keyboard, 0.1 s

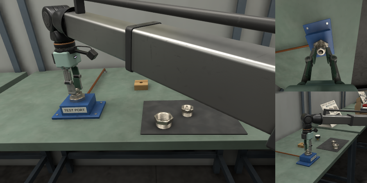R -236 257 586, 0 100 0, -24 0 -97, 29. Base. Camera 354, -3 44 90, 100 6 0

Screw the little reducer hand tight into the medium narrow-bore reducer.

> z6
